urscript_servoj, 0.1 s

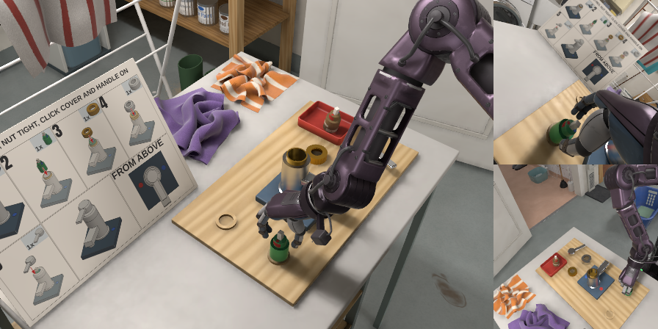R joints -54 128 7 122 23 -44 125, 439 -321 934, 0 0 -100, 94 -35 0, 42, tips 13 12 105, 20 67 105, 6 67 105, -8 34 56, -18 33 50. Torso joints 729. Base. Camera 427 247 1683, 9 -70 -71, -99 -14 1
servoj([-0.9446, 2.2291, 0.1290, 2.1226, 0.3944, -0.7594, 2.1845])
rq_move(121)
set_thumb([0.013, 0.012, 0.105])
set_index([0.020, 0.067, 0.105])
set_middle([0.006, 0.067, 0.105])
set_ring([-0.008, 0.034, 0.056])
set_little([-0.018, 0.033, 0.050])
set_torso([0.729])
set_base([0.000, 0.000, 0.0000])

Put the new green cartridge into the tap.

servoj([-0.9606, 2.2230, 0.1378, 2.1179, 0.3827, -0.7629, 2.1888])
set_base([0.000, 0.000, 0.0003])
